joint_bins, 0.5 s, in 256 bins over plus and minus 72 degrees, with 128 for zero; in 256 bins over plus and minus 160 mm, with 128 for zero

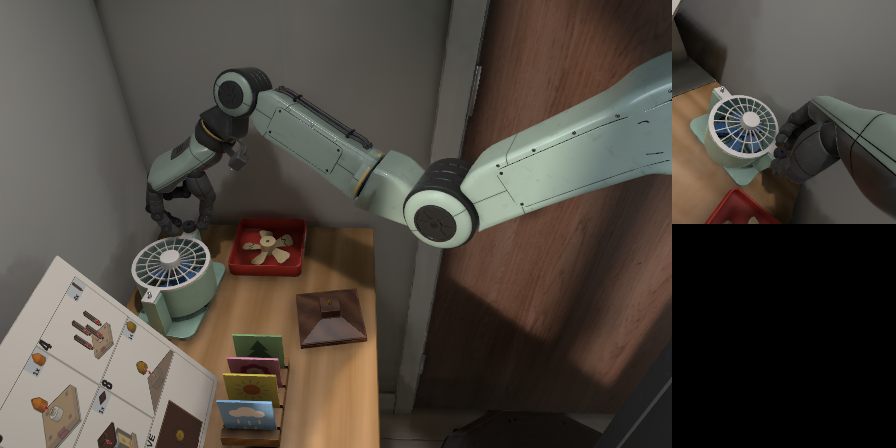R joints 26 39 72 20 -80 -33, 753 -239 863, 1 -1 -100, 99 15 1, 27, tips 20 33 149, 30 79 150, 8 79 150, -13 49 80. Torso joints 581. Base. Camera 468 411 1426, 3 -76 -65, -100 -4 0

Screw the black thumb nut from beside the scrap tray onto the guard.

129 131 124 132 126 120 46 128 132 128 128 125 128 128 125 128 128 128 128 128 128 128 128
